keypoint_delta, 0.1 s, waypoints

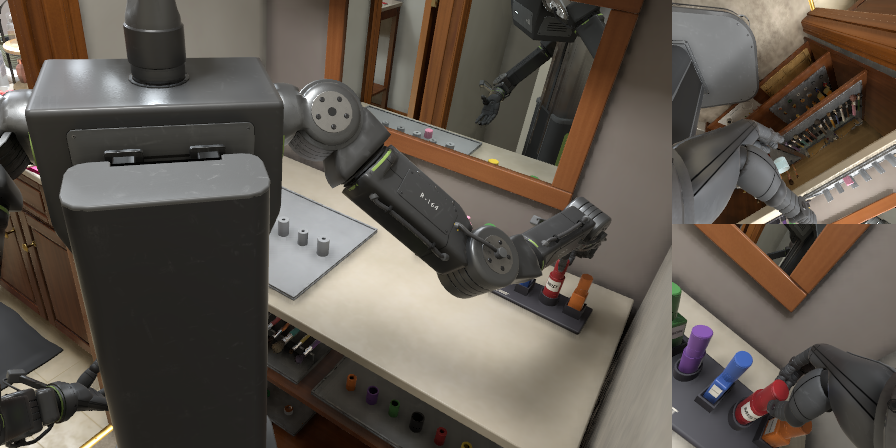R 536 683 928, 3 100 8, 60 -8 80, 16, tips 13 23 104, 19 53 105, 6 50 105, -9 36 47, -19 35 42. L -328 806 702, 52 -22 82, -22 -97 -12, 81, tips 13 10 103, 18 -89 104, 3 -90 105, -11 -90 102, -24 -88 86. Base. Camera 1621, 4 56 83, 100 -8 0

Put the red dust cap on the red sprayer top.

R500502500508499511492501489t501504499i500497499m500500500r500500500l500500500 L500500500500500501501500500t500500500i500500500 B500500500
